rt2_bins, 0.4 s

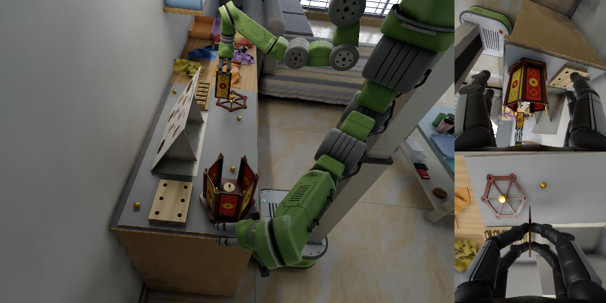R 471 -311 1045, 1 -1 -100, 4 100 -1, 0, tips 19 -6 146, 18 7 146, -18 6 145, -18 -7 145. L 382 435 1006, 11 -48 -87, 97 23 0, 126, tips 18 74 147, 18 -74 147, -18 -74 147, -18 74 147. Base. Camera 475 736 1645, -4 -68 -74, -100 -3 8

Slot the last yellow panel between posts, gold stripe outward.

0 129 201 130 128 128 128 255 128 128 128 128 128 128 128 128 128 128 128 128 128 128 128 128 128 128 0 128 128 128 128 128 128 128 128 128 128 128 128 128 128 128
